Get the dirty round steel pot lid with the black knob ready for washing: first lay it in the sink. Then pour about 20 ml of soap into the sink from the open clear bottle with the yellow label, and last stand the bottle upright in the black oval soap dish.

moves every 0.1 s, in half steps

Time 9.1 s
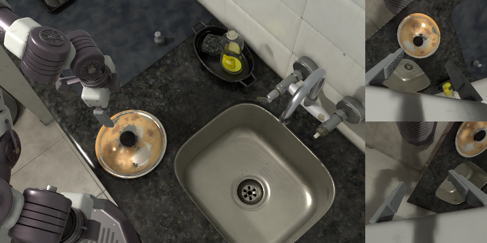C567 R436695271500600500511500599104e397630222 L433720354500600500511500599104e376641381

R496500499 L496498499
R497496497 L499494497
R497484497e501488503 L499484497e503486499
R497470497e501472503 L499470497e504472500
R496456499e500458504 L496456499e502458501
R496446499e496452511 L496444499e501452498
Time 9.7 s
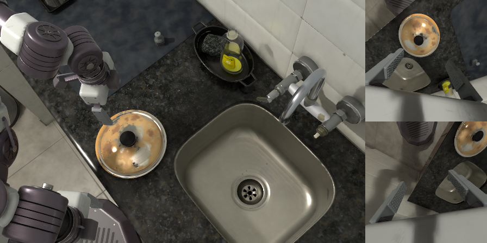C567 R436690271500600500511500599104e397626222 L433715354500600500511500599104e376637380

R498440499e493450512 L496440499e500448496
R498446499e497452507 L497446497e501450496
R496454499e503454503 L496452499e503452499
R497452497e503454503 L498452499e503452499
R499452497e501454503 L499450497e504452500
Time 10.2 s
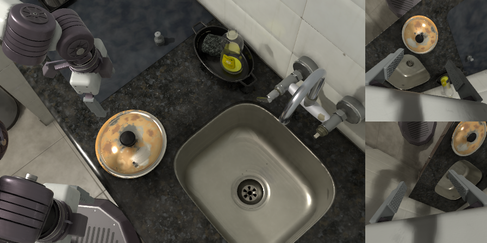C567 R436677271500600500511500599104e396613223 L433703354500600500511500599104e376624380

R496452499e501454503 L497452497e504454500
R496454499e501456503 L497452497e504454500
R497454497e503456503 L496454499e503454499
R497454497e503456503 L498452499e504454500
R496454499e504456501 L498454499e504456501
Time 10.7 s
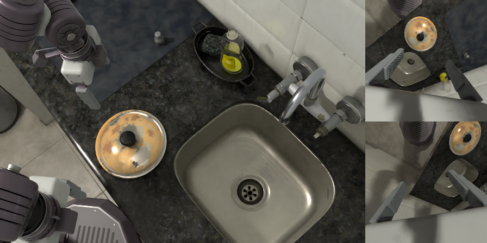C567 R436666271500600500511500599104e396602224 L433691354500600500511500599104e376613380

R496458499e507456499 L499458497e505458504
R496470499e512464492 L497470497e508464507
hold
hold
hold
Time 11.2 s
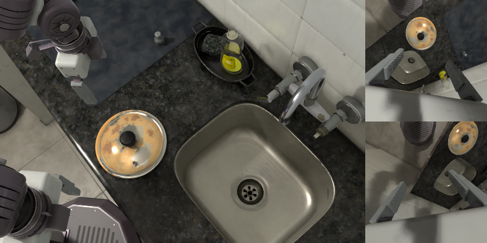C567 R436660271500600500511500599104e397595222 L433686354500600500511500599104e377606381

hold
hold
R497498497 L496504499499506497464
L497516497497512497500
L497536497496522494500
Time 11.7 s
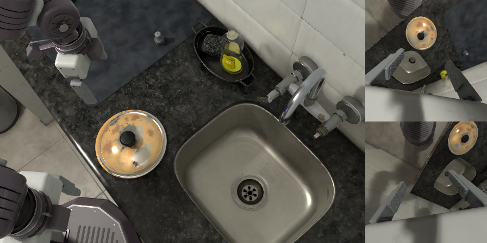C567 R436660270500600500511500599104e397595222 L433687354501600499514501599098e376608382

L498554495495530491500
L496572494491542490500
L496580494487548488500
L496584494488550487500
L495584491489550485500
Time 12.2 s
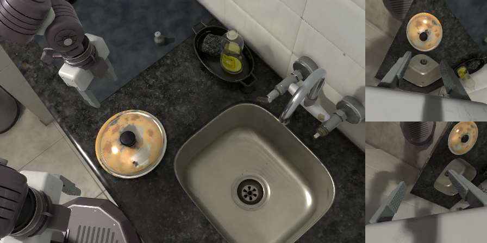C567 R436660271500600500511500599104e397595222 L433704353507599490547506588068e377622395

L495584491491550485500
L495584491488550487500
L495584491488550487500
L495584491488550487500e500604537
L492584493490550487500e496584526
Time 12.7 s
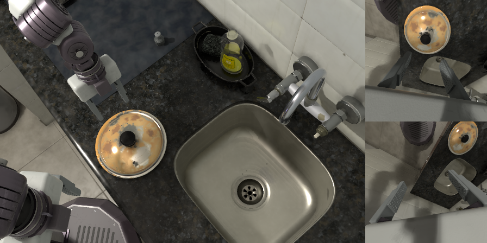C567 R436660271500600500511500599104e397595222 L432726351511596475580506560068e378647407

L492582493490550487500e495568517
L492574493492546488500
L491564494492540488500
L493546495495528491500
L494528498496518494500
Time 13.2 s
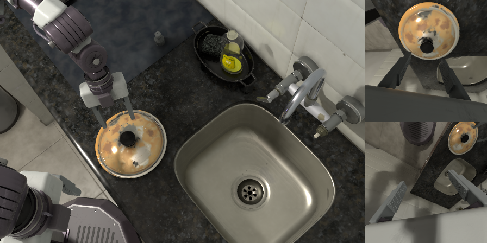C567 R436660271500600500511500599104e397595222 L431743350509593464596501527068e377658409

L497512497
L496502500501504498500
hold
L498498499
hold
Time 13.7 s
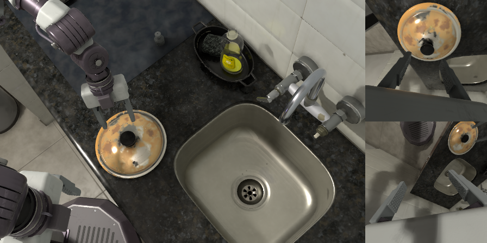C567 R436660271500600500511500599104e397595222 L431745350509593463597500523068e377659409

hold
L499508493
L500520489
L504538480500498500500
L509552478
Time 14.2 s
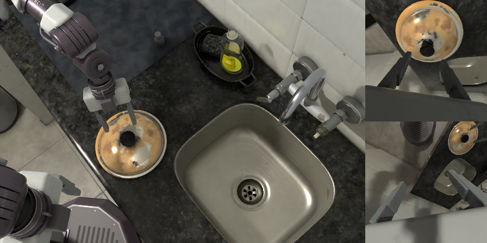C567 R436660271500600500511500599104e397595222 L432749349509593464597500524068e379664410

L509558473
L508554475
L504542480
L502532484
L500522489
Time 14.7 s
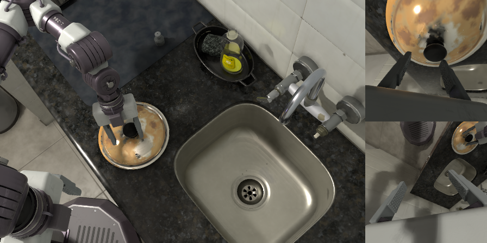C567 R436660271500600500511500599104e397595222 L434761344509593463597500524068e383683409

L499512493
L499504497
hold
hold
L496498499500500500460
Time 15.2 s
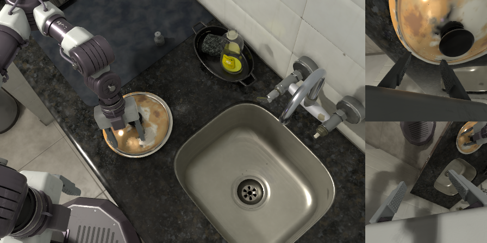C567 R436660271500600500511500599104e397595222 L434763343509593463597500524068e384685408

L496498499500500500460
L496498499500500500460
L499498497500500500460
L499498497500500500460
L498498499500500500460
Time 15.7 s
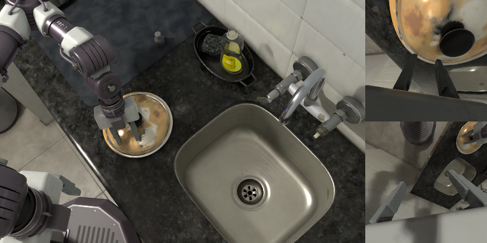C567 R436660271500600500511500599104e397595222 L434763343509593463597500524037e384686408

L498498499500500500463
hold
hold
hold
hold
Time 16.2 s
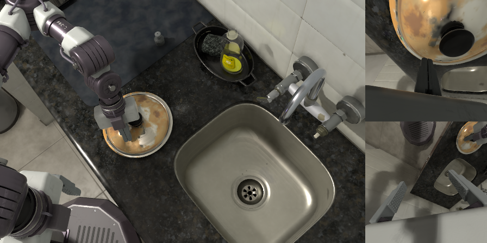C567 R436660271500600500511500599104e397595222 L434763343509593463597500524000e384685408

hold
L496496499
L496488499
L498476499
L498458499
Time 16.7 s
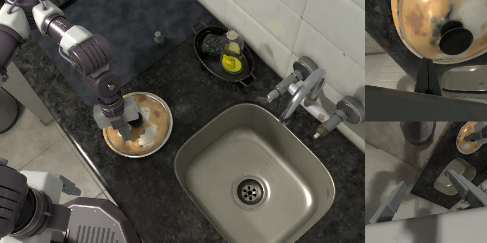C567 R436660271500600500511500599104e397595222 L434761343509593463597500524000e384684408

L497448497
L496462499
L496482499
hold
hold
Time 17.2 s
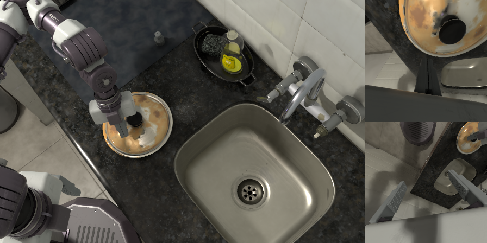C567 R436660271500600500511500599104e397595222 L434754343509593463597500524000e384680409

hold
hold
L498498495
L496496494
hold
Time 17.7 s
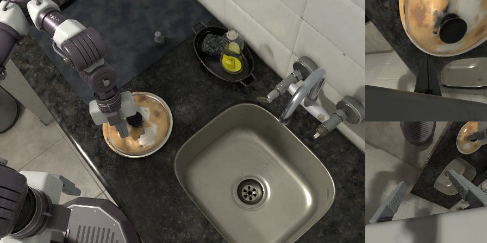C567 R436660271500600500511500599104e397595222 L434754342509593463597500524000e384681409

hold
hold
L499498504500500500540
L499496513498500499540
L501494524494500498540
L503492536491500496540
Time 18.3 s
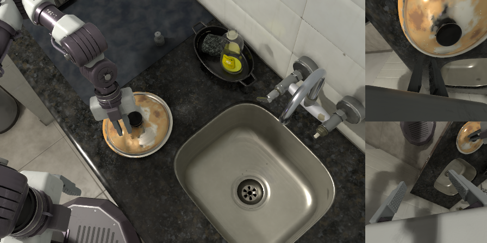C567 R436660271500600500511500599104e397595222 L434754345509592462597500524015e382675410

L503492542489500496540
L505490545489500496540
L505490545488500497535
L507490546488500497500
L505492547489500496500
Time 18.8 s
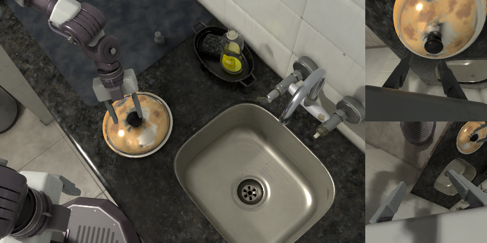C567 R436660271500600500511500599104e397595222 L436752357511587452597500524064e377657409

L504494543491500496500
L503504529491500496500
L504518510
L506534491496500499500
L507540477
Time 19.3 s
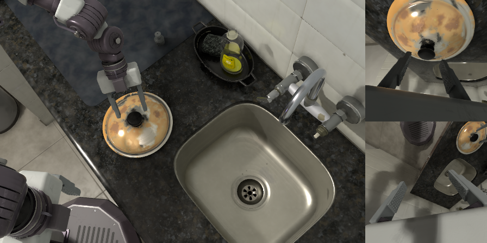C567 R436660271500600500511500599104e397595222 L437756361513584447597500524068e376657409

L504538474
L502530479
L500520485
L499512491
L498504495
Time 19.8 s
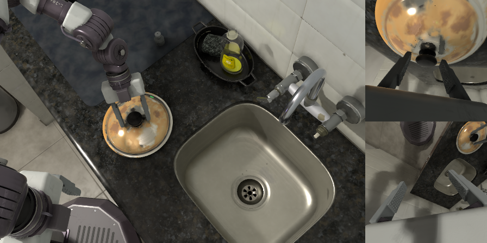C567 R436660271500600500511500599104e397595222 L438762357513584447597500524068e379665410

hold
hold
L499498497500500500460
L499498497500500500460
L498498499500500500460
L496498499500500500460
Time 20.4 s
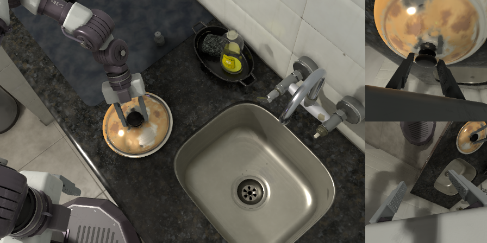C567 R436660271500600500511500599104e397595222 L438762357513584447597500524050e379666410

L496498499500500500460
L496498499500500500490
L496498499500500500490
L496498499500500500490
L498492499
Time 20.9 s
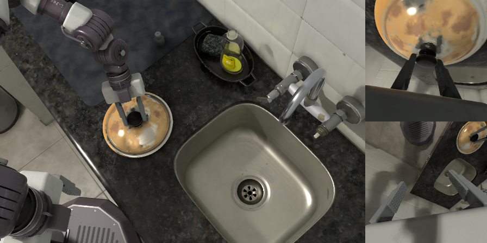C567 R436660271500600500511500599104e397595222 L438762357513584447597500524045e379666410

L498482499
L499464497
L497448497
L497450497
L496470499
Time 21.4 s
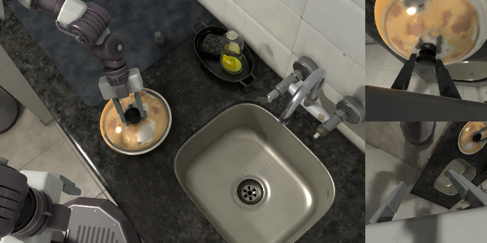C567 R436660271500600500511500599104e397595222 L438755357513584448597500524045e377659409

hold
hold
hold
hold
hold
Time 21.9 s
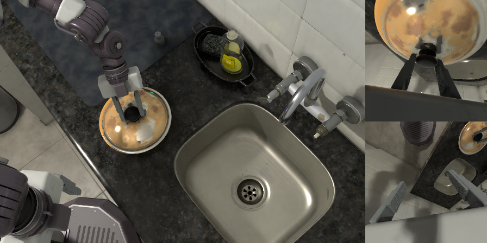C567 R436660271500600500511500599104e397595222 L438754357513584447597500524045e377659409

L506494491498496499500
L519492486496492499500
L538490474493486497500
L556490462491480494500
L578488452488472493500
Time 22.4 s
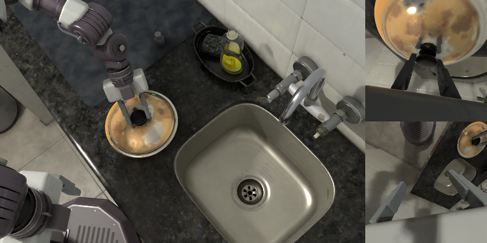C567 R436660271500600500511500599104e397595222 L443753354517582445595500530045e378664410

L595486441486466492500
L608486436487462495500
L613490433491458496500
L616494432494458498500
L616498432498458499500
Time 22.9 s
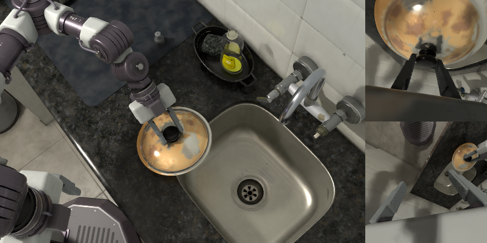C567 R436660271500600500511500599104e397595222 L471751339539576448580500560045e390692406

L613502433502458501500
L615502434504456501500
L612502435504456501500
L612504437504458501500
L606514439505462504500
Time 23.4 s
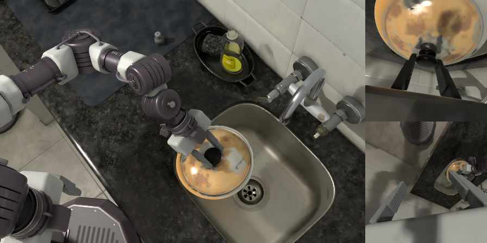C567 R436660270500600500511500599104e397595222 L500752323553577465554501584045e416709385

L598526445506468507500
L582546451505476509500
L568564459505482509500
L549586470505490509500
L532602479506494507500
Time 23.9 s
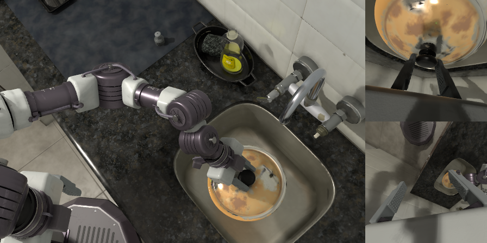C567 R436660270500600500511500599104e397595222 L520765312553582478537501593045e433713363

L515618489505498504500
L506626496e495536464
L499628502
L497626503
L495616502
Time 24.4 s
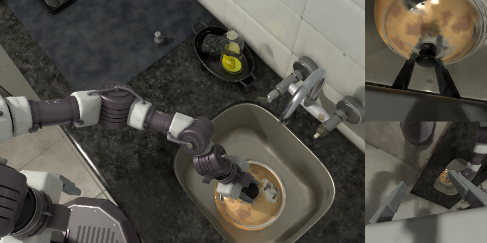C567 R436660271500600500511500599104e397595222 L523795310551584480536500593045e432722353

L494602504
L496580505
L494562504
L496538505
L497524503
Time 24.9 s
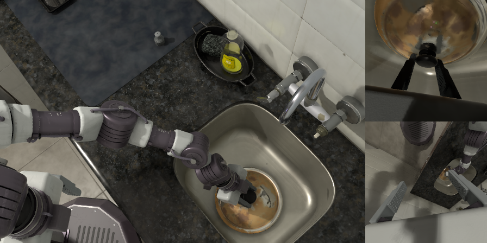C567 R436660271500600500511500599104e397595222 L523814310551584480536500593045e431727343

L497510503502500501500
L496504499
hold
hold
L497500501501500498523
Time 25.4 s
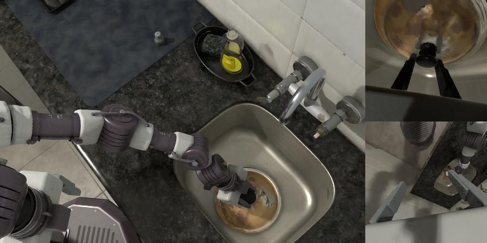C567 R436660271500600500511500599104e397595222 L523816310551584480536500593045e432727341

hold
hold
L496496499
hold
hold
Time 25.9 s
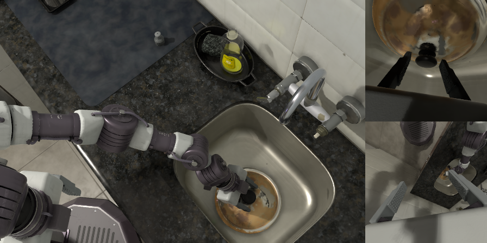C567 R436660271500600500511500599104e397595222 L523817310551584481536500593068e432728341

hold
hold
hold
hold
L496494500
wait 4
